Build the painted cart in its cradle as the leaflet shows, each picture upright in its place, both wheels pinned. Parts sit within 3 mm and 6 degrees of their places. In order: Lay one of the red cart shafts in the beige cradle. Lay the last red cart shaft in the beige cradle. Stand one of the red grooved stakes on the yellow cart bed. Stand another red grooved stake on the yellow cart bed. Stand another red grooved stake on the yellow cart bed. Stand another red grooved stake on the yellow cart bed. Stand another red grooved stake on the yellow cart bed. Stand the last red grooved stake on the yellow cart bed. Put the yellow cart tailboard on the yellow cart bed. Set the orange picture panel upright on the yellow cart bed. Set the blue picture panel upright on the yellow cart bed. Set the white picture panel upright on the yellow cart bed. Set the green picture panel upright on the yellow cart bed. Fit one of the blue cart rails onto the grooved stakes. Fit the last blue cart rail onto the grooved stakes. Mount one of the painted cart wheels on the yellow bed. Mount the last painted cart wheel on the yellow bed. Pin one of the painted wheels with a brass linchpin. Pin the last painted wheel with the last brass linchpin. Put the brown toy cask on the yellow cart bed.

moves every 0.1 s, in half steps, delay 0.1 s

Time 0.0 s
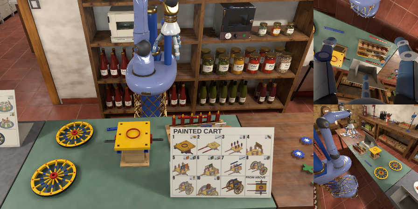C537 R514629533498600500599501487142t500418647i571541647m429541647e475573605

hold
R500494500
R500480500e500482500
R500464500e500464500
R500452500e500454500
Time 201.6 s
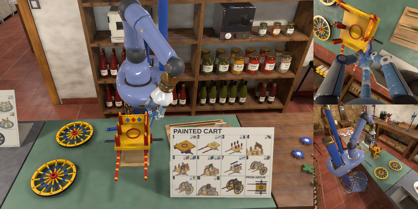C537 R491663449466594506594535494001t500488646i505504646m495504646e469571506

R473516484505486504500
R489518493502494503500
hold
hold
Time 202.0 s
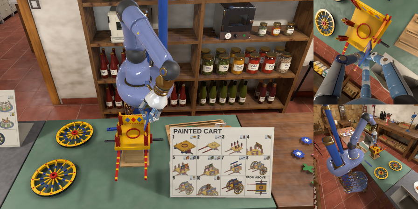C537 R487666447464593506593536502001t500488646i505504646m495504646e469573505

hold
R500508500498496501500
R498516501498494504500
R499518503499496506500
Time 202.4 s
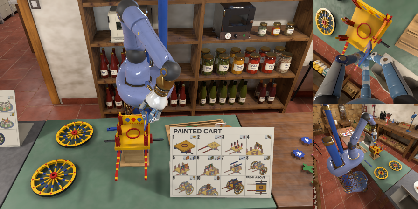C537 R487667447462592504593538503001t500488646i505504646m495504646e469573504

R504516502500498507500
R504514502500498504500
R504510502501496502500
R503508501500494500500
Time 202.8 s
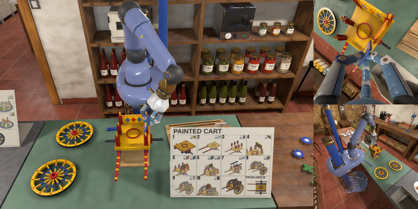C537 R488670447459591504591541506001t500488646i505504646m495504646e470574503

R506506501499492498500
R506506501499490498500
R504504502500490500500e494502499
R502502499497496499500
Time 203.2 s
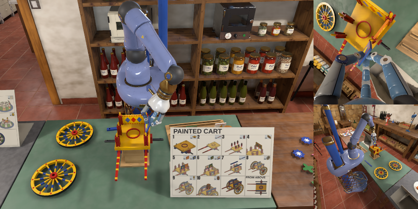C537 R489672448459591500591540512001t500488646i505504646m495504646e470574503

R501502497494502499500
R502500499493508500500
R503500501493512500500
R501502502492514498500
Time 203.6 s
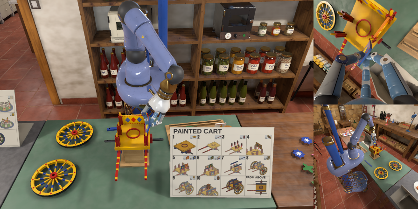C537 R489672447460591498591540505001t500488646i505504646m495504646e470574504

R499500503494512494500
R494498501498506485500
R488500500500500474500
R481502500500498467500
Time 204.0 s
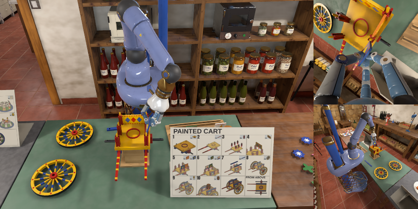C537 R489672447469595498595531499001t500488646i505504646m495504646e467571507

R478504499501496464500
R481506500501498468500
R487506501501500476500
R493504500500500486500
